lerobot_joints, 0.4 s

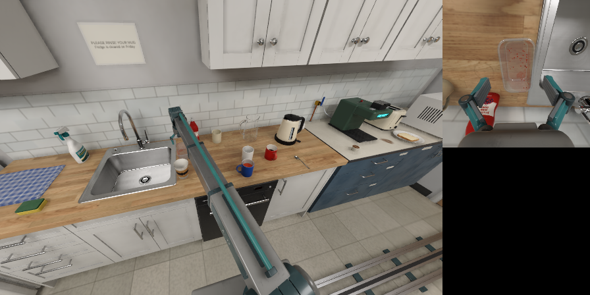R joints -14 97 231 231 0 -97 9, 940 215 127, 1 0 -100, -7 100 0, 96. Torso joints 655. Camera 39 149 748, 76 -20 -61, -25 -97 0
{"j1.pos": -13.6, "j2.pos": 97.4, "j3.pos": 230.8, "j4.pos": 230.8, "j5.pos": 0.1, "j6.pos": -97.0, "j7.pos": 9.3, "grip.pos": 100, "t1.pos": 655.0}

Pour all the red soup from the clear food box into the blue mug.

{"j1.pos": -13.6, "j2.pos": 99.6, "j3.pos": 214.8, "j4.pos": 214.8, "j5.pos": 0.1, "j6.pos": -99.4, "j7.pos": 9.4, "grip.pos": 100, "t1.pos": 655.0}
